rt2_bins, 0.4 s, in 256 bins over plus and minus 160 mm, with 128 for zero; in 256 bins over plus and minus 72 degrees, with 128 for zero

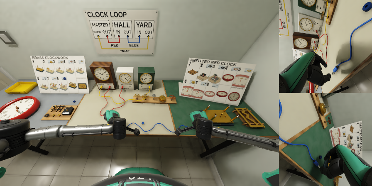R 360 -343 876, -1 -56 -83, 100 -2 0, 12, tips 15 28 124, 15 66 126, 6 43 74, -10 40 66, -21 39 59. L 368 181 876, 1 61 -79, -100 1 0, 12, tips 15 -27 124, 15 -66 125, 6 -44 74, -10 -41 66, -22 -39 60. Base. Head 0 42. Camera 104 0 1389, 71 0 -71, 0 -100 0

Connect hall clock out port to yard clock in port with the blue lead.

0 128 126 120 128 128 128 223 128 128 128 128 128 128 128 128 128 128 128 128 128 128 128 128 128 122 128 128 128 221 128 128 128 128 128 128 128 128 128 128 128 128 128 128 128 128 128 128 128 128
